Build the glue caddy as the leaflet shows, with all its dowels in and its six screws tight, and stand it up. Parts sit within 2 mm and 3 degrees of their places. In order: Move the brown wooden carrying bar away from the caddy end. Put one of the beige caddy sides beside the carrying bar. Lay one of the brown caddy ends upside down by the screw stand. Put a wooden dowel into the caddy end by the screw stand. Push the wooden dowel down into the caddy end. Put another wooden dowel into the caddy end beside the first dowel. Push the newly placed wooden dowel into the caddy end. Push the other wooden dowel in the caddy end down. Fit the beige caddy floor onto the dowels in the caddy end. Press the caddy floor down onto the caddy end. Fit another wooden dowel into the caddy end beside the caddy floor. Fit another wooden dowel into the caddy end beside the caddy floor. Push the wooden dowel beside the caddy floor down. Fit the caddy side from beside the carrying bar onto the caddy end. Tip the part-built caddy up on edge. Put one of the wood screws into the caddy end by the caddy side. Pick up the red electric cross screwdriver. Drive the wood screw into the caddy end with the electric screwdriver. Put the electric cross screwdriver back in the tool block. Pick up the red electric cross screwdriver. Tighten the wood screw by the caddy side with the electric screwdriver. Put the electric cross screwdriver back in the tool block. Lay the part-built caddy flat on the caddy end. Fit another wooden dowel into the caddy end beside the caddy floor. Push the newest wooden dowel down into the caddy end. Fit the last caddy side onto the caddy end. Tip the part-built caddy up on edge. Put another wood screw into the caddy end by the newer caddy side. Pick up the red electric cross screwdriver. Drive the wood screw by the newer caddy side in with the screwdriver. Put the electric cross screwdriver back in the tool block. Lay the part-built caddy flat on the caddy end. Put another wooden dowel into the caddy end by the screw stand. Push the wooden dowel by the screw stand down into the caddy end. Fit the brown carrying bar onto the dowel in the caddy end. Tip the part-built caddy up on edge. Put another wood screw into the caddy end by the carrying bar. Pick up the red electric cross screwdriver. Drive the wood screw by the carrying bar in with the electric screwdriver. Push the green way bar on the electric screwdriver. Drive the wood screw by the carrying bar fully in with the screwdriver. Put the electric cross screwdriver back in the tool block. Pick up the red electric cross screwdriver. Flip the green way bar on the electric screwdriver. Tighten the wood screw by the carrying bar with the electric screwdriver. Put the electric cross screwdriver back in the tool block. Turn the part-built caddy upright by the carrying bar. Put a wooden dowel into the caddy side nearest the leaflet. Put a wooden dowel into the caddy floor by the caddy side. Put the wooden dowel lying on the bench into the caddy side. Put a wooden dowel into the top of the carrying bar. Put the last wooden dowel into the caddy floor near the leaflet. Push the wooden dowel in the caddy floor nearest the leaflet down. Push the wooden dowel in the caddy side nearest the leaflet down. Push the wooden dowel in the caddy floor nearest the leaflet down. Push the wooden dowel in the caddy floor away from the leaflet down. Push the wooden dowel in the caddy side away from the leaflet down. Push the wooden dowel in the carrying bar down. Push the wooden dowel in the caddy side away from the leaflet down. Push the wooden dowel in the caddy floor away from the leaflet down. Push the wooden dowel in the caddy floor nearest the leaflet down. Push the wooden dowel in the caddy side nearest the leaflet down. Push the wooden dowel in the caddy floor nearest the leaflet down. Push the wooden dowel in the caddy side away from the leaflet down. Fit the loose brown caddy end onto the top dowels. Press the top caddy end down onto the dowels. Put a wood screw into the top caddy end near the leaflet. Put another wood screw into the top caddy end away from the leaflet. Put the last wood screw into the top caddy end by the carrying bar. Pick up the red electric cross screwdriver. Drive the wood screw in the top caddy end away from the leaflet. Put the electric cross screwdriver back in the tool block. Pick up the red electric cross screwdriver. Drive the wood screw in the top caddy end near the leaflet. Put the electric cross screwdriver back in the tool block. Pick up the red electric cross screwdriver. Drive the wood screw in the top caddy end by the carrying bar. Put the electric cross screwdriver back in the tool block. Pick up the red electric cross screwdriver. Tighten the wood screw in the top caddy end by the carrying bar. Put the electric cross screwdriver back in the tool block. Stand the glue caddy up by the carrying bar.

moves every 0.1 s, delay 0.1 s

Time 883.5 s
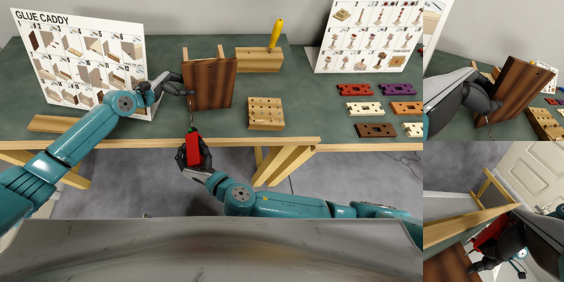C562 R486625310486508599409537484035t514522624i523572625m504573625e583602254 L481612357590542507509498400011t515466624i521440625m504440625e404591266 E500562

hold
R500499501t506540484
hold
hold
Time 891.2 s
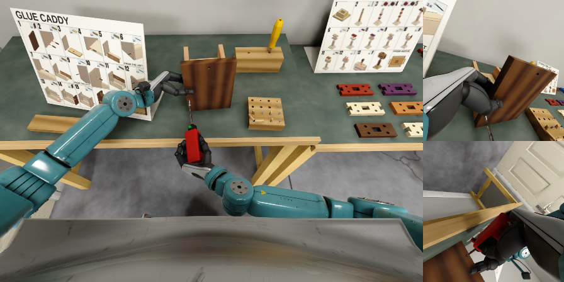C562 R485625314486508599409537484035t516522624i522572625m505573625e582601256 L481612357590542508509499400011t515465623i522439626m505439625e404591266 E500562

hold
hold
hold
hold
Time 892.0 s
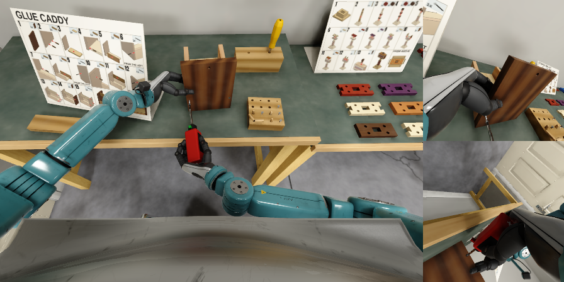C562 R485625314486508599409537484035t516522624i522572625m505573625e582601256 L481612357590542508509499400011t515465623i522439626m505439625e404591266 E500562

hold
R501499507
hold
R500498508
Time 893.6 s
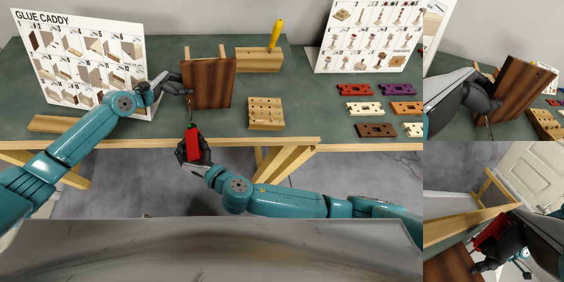C562 R485625315486508599409538484035t516522624i522572625m505573625e582601257 L481612357590542508510499400011t515465623i522439626m503438626e404591266 E500562

hold
hold
hold
hold
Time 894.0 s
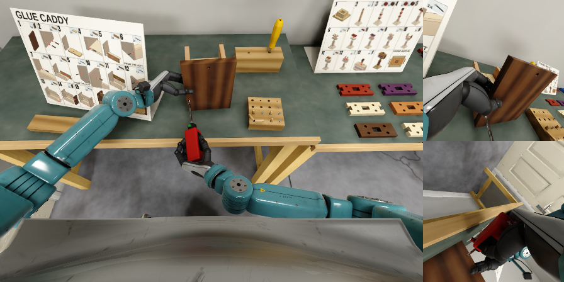C562 R485625315486508599409538484035t516522624i522572625m505573625e582601257 L481612357590542508510499400011t515465623i522439626m503438626e404591266 E500562

hold
Lt507460477i497535481m502518491
hold
hold
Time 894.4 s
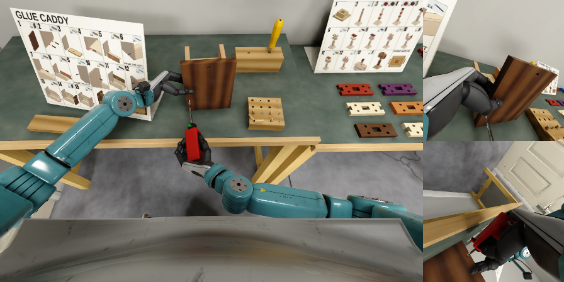C562 R485625315486508599409538484035t516522624i522572625m505573625e582601257 L481612357590542508510499400011t515465623i522439626m503438626e404591266 E500562

hold
hold
hold
hold
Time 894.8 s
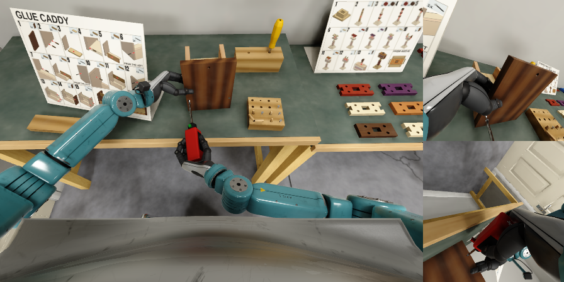C562 R485625315486508599409538484035t516522624i522572625m505573625e582601257 L480612357590542508510499400011t515464623i522439626m504438626e404591266 E500562

hold
hold
hold
hold
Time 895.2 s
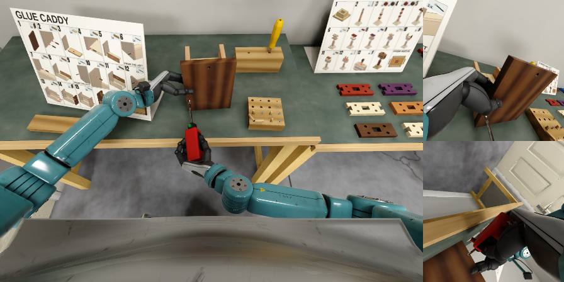C562 R485625315486508599409538484035t516522624i522572625m505573625e582601257 L481612357590542508510499400011t515464623i522439626m504438626e404591266 E500562

hold
hold
hold
hold
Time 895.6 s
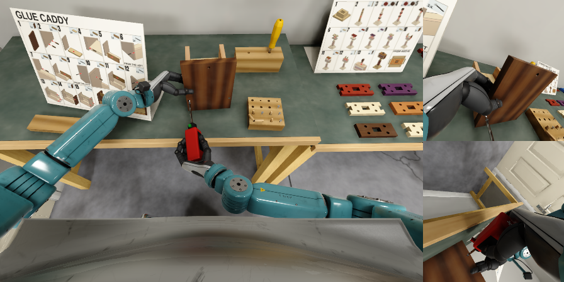C562 R485625315486508599409538484035t516522624i522572625m505573625e582601257 L481612357590542508510499400011t515464623i522439626m504438626e404591266 E500562

hold
Lt506461477m501519490
hold
Rt506540484i497472490
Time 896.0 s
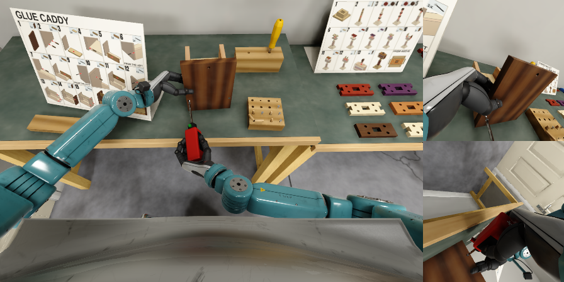C562 R485625315486508599409538484035t516522624i522572625m505573625e582601257 L481612357590542508510499400011t515465623i522439626m503438626e404591266 E500562

hold
hold
hold
Ri501473492
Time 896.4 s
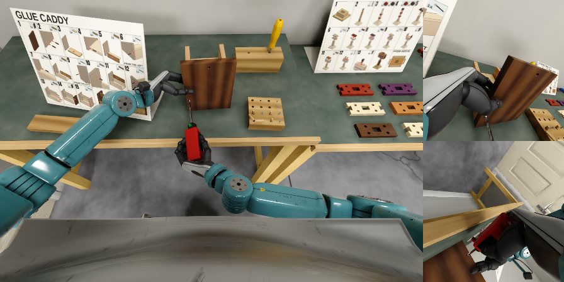C562 R485625315486508599409538484035t517522624i519572625m504572625e582601257 L481612357590542508510499400011t515465623i522439626m502438625e404591266 E500562

hold
hold
hold
hold
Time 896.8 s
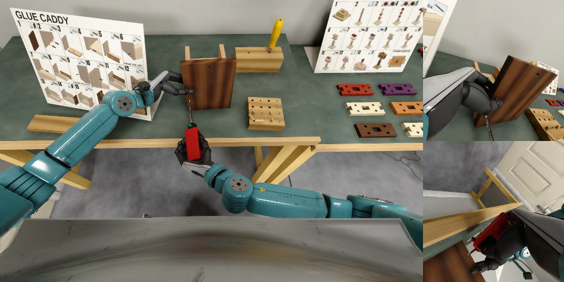C562 R485625315486508599409538484035t517522624i520572625m504572625e582601257 L481612357590542508510499400011t515465623i522439626m502438625e404591266 E500562

Rt503540484i500472491
hold
hold
hold
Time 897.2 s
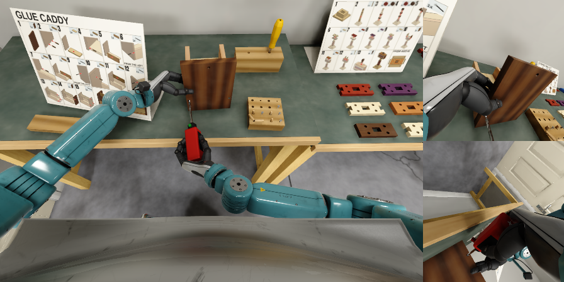C562 R485625315486508599409538484035t516522624i520572625m504573625e582601257 L481612357590542508510499400011t515465623i522439626m502438625e404591266 E500562

hold
hold
hold
hold
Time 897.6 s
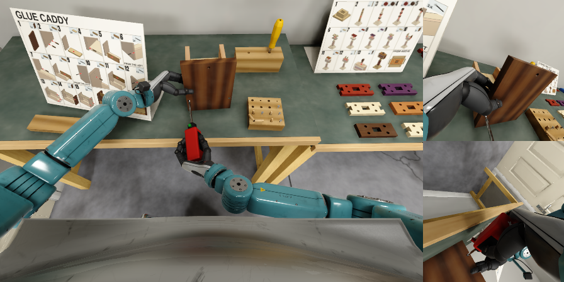C562 R485625315486508599409538484035t515522624i520572625m504573625e582601257 L481612357590542508510499400011t515465623i522439626m502438625e404591266 E500562

hold
Lt506461478i497536480m503520490
hold
hold
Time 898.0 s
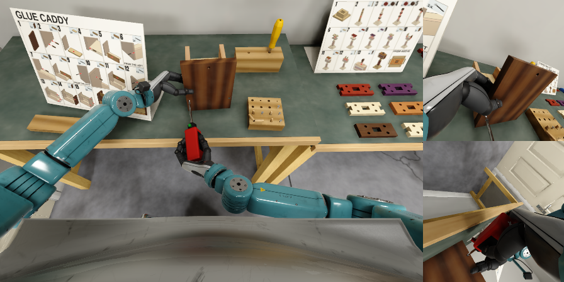C562 R485626315486508599409538484035t515522624i520572625m504573625e582601257 L480612357590542508510499400011t516465623i522439626m508438625e404591266 E500562

L503502494
hold
hold
hold
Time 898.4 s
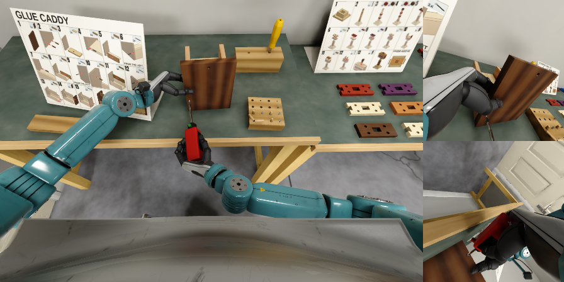C562 R485625315486508599409538484035t515522624i520572625m504573625e582601257 L480613357590542508510499400011t516465623i522439626m509438625e404591265 E500562

hold
hold
hold
hold
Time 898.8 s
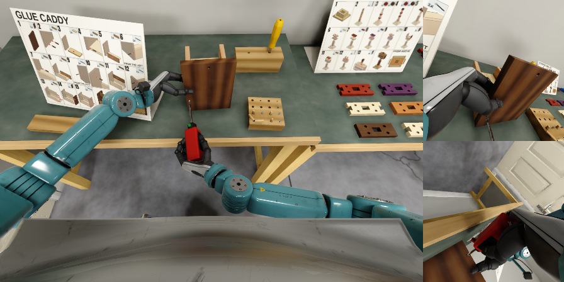C562 R485625315486508599409538484035t515522624i520572625m504573625e582601257 L480613357590542508510499400011t516465623i522439626m509438625e404591265 E500562

Lt506461478
hold
hold
hold
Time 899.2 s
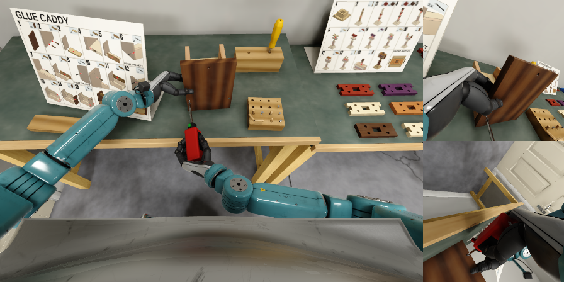C562 R485625315486508599409538484035t515522624i520572625m504573625e582601257 L480613357590542508510499400011t516465623i522439626m509438625e404591265 E500562

hold
hold
hold
hold
